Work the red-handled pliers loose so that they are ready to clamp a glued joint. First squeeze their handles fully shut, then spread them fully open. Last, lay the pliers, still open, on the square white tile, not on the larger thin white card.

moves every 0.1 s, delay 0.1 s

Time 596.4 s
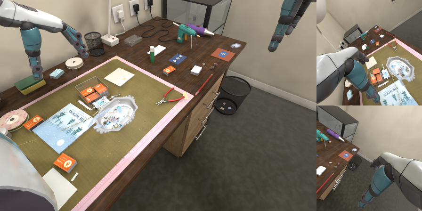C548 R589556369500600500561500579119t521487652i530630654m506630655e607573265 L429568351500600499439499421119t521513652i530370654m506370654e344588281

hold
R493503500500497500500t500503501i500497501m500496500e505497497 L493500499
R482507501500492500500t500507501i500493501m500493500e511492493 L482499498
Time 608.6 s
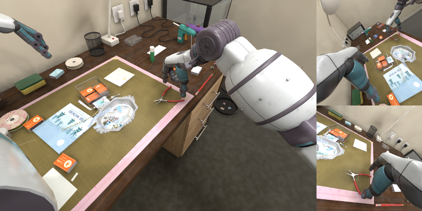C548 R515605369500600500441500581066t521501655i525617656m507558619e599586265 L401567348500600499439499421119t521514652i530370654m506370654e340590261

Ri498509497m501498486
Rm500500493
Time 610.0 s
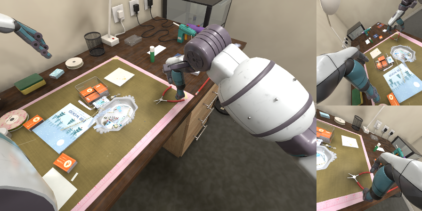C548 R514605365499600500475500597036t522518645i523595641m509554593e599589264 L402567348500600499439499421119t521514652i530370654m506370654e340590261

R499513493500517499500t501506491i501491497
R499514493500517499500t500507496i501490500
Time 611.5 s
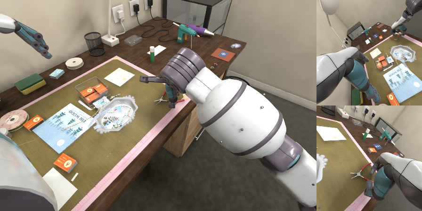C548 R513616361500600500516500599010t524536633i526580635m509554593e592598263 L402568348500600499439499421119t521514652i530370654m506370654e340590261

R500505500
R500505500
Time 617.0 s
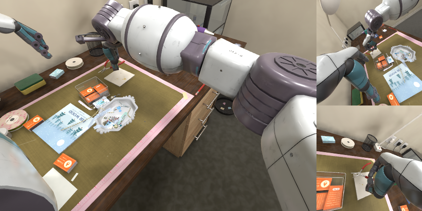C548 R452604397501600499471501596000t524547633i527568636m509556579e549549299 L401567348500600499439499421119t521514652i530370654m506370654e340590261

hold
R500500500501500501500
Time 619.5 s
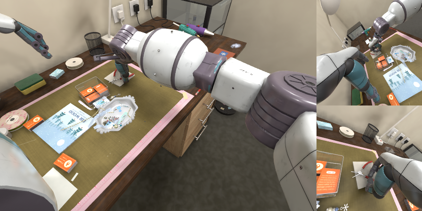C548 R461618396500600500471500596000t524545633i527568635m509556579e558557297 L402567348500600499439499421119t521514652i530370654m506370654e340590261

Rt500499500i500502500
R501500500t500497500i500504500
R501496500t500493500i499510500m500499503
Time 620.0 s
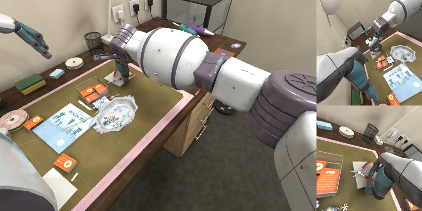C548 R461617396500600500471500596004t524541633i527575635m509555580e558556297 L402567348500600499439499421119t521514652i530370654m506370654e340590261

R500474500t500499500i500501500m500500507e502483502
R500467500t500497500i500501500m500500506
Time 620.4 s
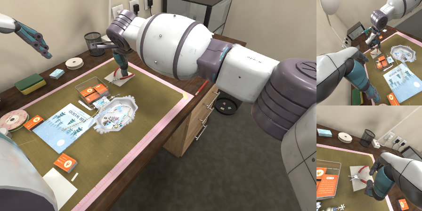C548 R461606396500600500471500596010t524537633i526579635m509555589e559551297 L402568348500600499439499421119t521514652i530370654m506370654e340590261

R500470500t500489500i498510500m500499503
R500475500t499489506i498511503e499484502
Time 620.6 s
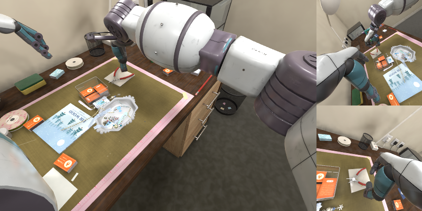C548 R461599396500600500471500596019t524530633i525585635m509555592e559548298 L402568348500600499439499421119t521514652i530370654m506370654e340590261

R500481500t498489512i497511509
R500487500t497489516i497510513
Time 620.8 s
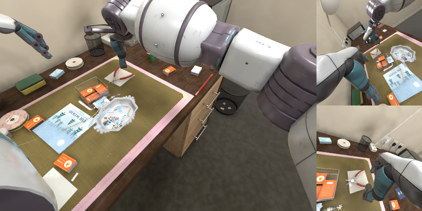C548 R461594396500600500471500596029t523523636i524592637m509554593e559545298 L402568348500600499439499421119t521514652i530370654m506370654e340590261

Rt499491514i498507515
R500498501t501489509i499510510
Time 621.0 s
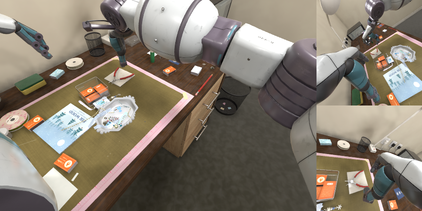C548 R461592396500600500471500596041t521516647i522599647m509554593e559543298 L402568348500600499439499421119t521514652i530370654m506370654e340590261

Rt501490504
Rt502490501i500512501
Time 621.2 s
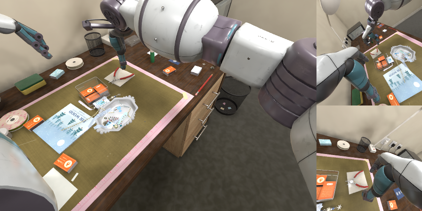C548 R461592396500600500471500596050t522510653i521605654m509554593e559543298 L402568348500600499439499421119t521514652i530370654m506370654e340590261

Rt502488500i500512500
Rt502487500i500513500
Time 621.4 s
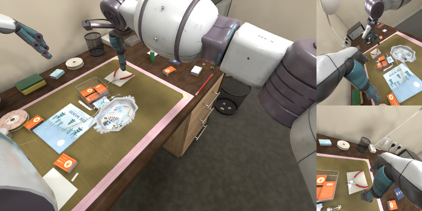C548 R461592396500600500471500596059t523504653i521612654m509554593e559543298 L402568348500600499439499421119t521514652i530370654m506370654e340590261

Rt498487499i500511500
Rt497489498i500510499
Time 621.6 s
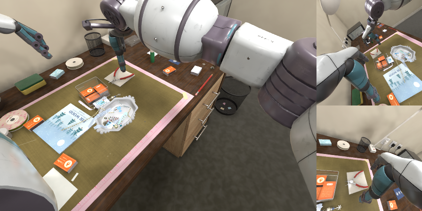C548 R461592396500600500471500596072t524495653i521621654m509554593e559543298 L402568348500600499439499421119t521514652i530370654m506370654e340590261

Ri501507499
hold
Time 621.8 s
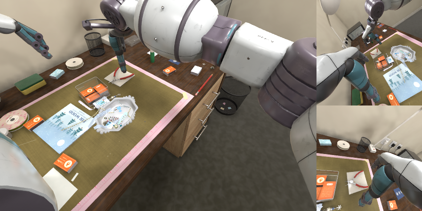C548 R461592396500600500471500596082t522488652i521627653m509554593e559543298 L402568348500600499439499421119t521514652i530370654m506370654e340590261

hold
Ri500501500
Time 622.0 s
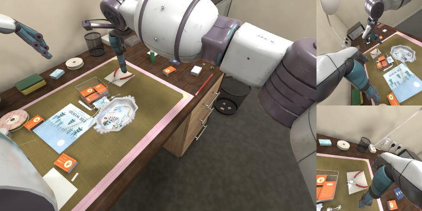C548 R461592396500600500471500596085t521486652i522629653m509554593e559543298 L402568348500600499439499421119t521514652i530370654m506370654e340590261

hold
hold
hold
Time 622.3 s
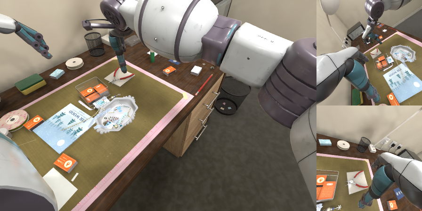C548 R461592396500600500471500596085t521486652i522630653m509554593e559543298 L402568348500600499439499421119t521514652i530370654m506370654e340590261

hold
hold
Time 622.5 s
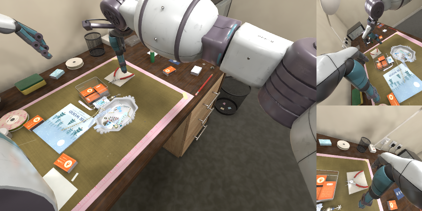C548 R461592396500600500471500596085t521486652i522628653m509554593e559543298 L402568348500600499439499421119t521514652i530370654m506370654e340590261

hold
hold
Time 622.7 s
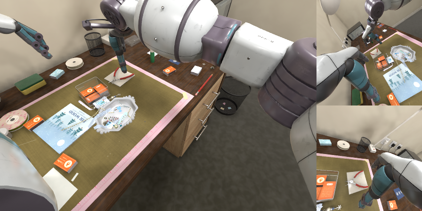C548 R461592396500600500471500596085t521486652i522628653m509554593e559543298 L402568348500600499439499421119t521514652i530370654m506370654e340590261

hold
hold
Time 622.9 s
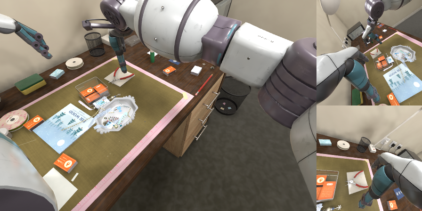C548 R461592396500600500471500596085t521486652i522628653m509554593e559543298 L402568348500600499439499421119t521514652i530370654m506370654e340590261

hold
hold
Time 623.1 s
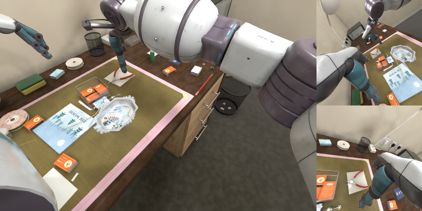C548 R461592396500600500471500596085t521486652i522628653m509554593e559543298 L402568348500600499439499421119t521514652i530370654m506370654e340590261

done
